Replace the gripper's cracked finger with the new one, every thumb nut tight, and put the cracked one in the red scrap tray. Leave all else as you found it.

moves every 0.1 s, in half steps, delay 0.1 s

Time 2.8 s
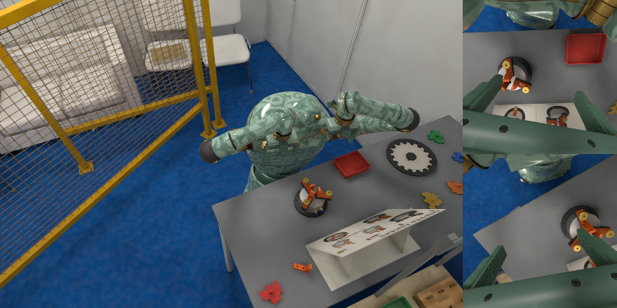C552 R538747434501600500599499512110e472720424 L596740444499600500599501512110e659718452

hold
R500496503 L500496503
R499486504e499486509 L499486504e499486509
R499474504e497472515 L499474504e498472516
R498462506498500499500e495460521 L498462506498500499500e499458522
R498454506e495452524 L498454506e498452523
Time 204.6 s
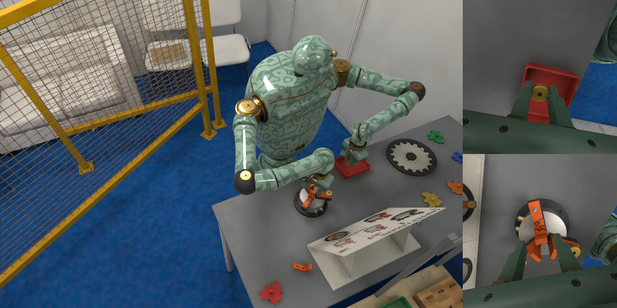C552 R573779411500600500421500561042e503726393 L625789455500600499461501592024e682721494

R500502500 L526392502
R498516499 L553406502503500500500
R497532500 L579426503
R499542502 L600454501
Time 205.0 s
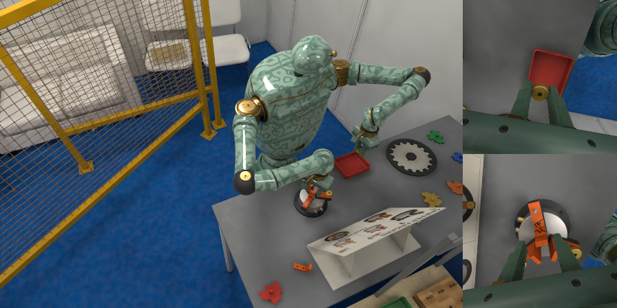C552 R573781411500600500421500561042e503727393 L632768455500600500461500592024e684709501

R499544502 L612476502
R499538502 L618492501
R499530502500500500470 L619496503
R499516502 L619500503
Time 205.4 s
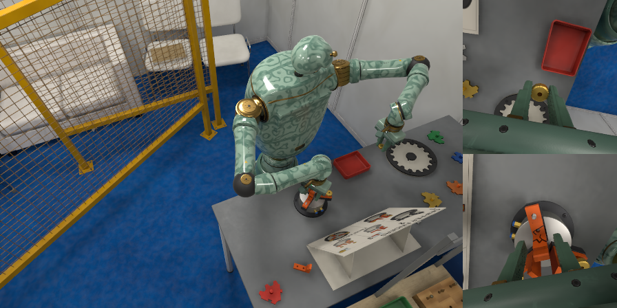C552 R573789411500600500421500561042e502732394 L655763455499600500461500592024e688706517

L618500501
R500500500 L618500501
L618500501
L614500503
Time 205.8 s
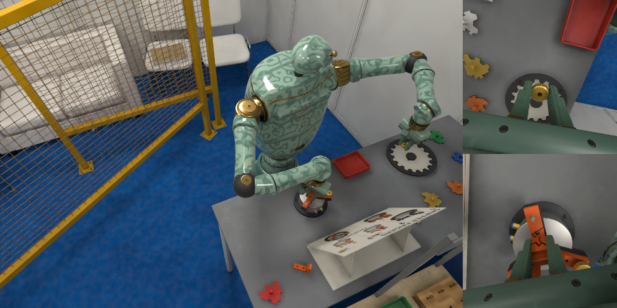C552 R573791411500600500421500561020e502733394 L679763456498600500461500592024e689707526

L606502503
L585500502
L559502501
L530500500
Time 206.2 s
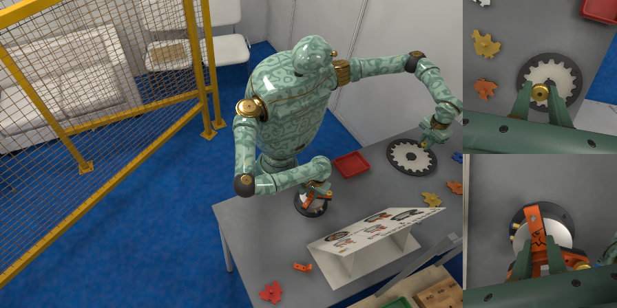C552 R573791411500600500421500561020e502733394 L698763456499600499461500592024e690708527

L512500501
L502500501501500498500
hold
hold
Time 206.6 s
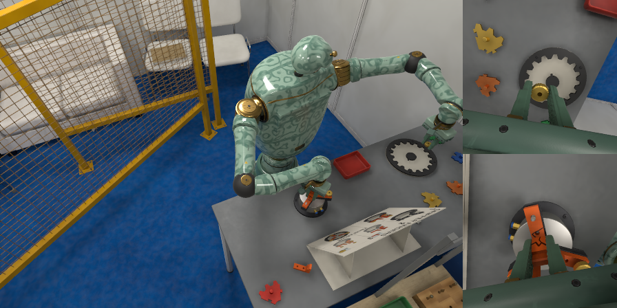C552 R573791411500600500421500561020e502733394 L701763456500600500461500592024e690708527

hold
hold
L498500499
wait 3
R500486500
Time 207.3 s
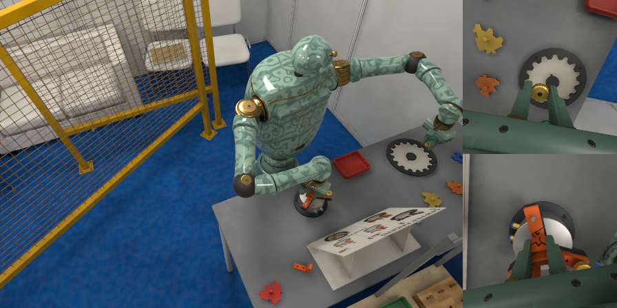C552 R573791411500600500421500561020e502733394 L700764456500600500461500592024e690707526

R500474500
R500464500
R500460500
R500446500
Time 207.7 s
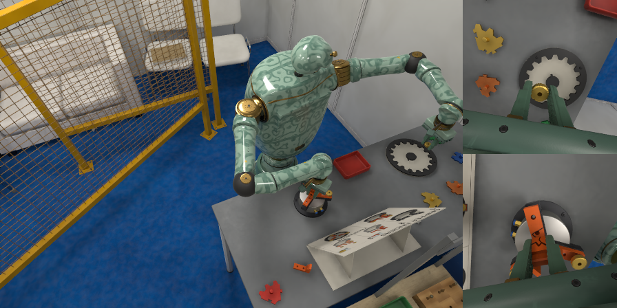C552 R573785411500600500421500562020e502731393 L700764456500600500461500592024e690708526

R502432504
R519426519500498500500
R537432537500496500500
R560458556499494502500
